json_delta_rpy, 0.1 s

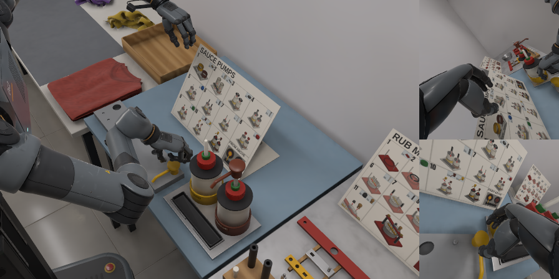R 472 52 956, 0 0 -100, 96 -27 0, 55, tips 17 11 123, 27 83 125, 6 82 125, -13 41 66. L 599 313 1201, 18 -33 -93, -46 80 -37, 40, tips 16 -18 124, 26 -75 125, 6 -75 125, -13 -40 67. Base. Camera 293 -784 1967, 23 63 -74, 94 -35 0

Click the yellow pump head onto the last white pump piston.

{"right": {"position": {"x": -0.1, "y": -0.4, "z": -1.2}}}
